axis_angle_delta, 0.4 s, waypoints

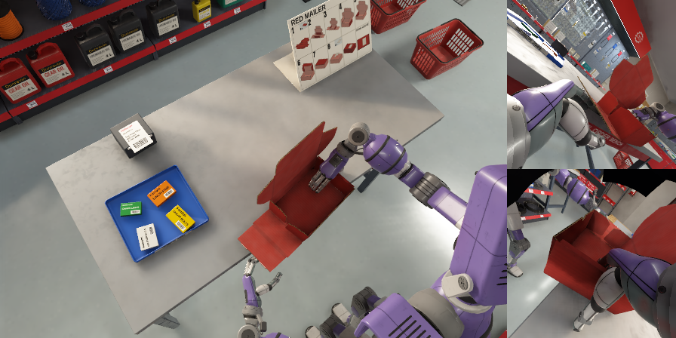R 516 -113 14, 0 4 -100, -15 99 4, 96, tips 15 -12 123, 21 104 125, 4 107 125, -12 107 122. L 382 250 17, 17 -98 -10, -98 -15 -13, 64, tips 15 -7 125, 20 -86 125, 4 -87 125, -12 -87 122. Base. Camera 266 486 1235, 32 -29 -90, -58 -81 6

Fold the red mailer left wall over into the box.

right position: -0.1 0.0 -1.0; rotation: -0.98 0.20 -0.07 2.2; thumb: 0.0 0.0 0.0; index: 0.0 0.2 0.0; middle: -0.2 0.1 0.1; ring: 0.0 -0.1 0.0
left position: 0.3 -0.2 1.0; rotation: 0.29 -0.95 -0.09 3.9; gripper: 6.5; thumb: 0.0 0.0 0.0; index: 0.1 -0.1 0.1; middle: 0.0 0.0 0.0; ring: 0.0 0.0 0.0
base: 0.0 0.0 0.0
